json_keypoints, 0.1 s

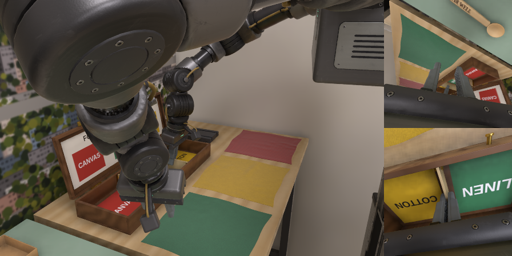R 548 -195 42, 17 -2 -99, 13 99 0, 3. L 387 255 173, 9 -49 -87, 98 18 0, 30. Base. Camera 151 756 553, 30 -89 -35, -95 -32 -1
{"right": {"points": [527.5, -193.0, 160.5, 546.1, -206.6, 42.2, 549.1, -184.0, 42.2]}, "left": {"points": [376.3, 313.9, 276.7, 411.3, 259.3, 172.7, 362.3, 250.3, 172.9]}, "base": [0.0, 0.0, 0.000]}

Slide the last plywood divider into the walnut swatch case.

{"right": {"points": [527.7, -193.9, 159.3, 544.9, -218.0, 41.0, 550.6, -174.5, 41.1]}, "left": {"points": [376.6, 313.7, 276.6, 411.6, 259.2, 172.6, 362.6, 250.1, 172.9]}, "base": [0.2, 0.0, 0.000]}
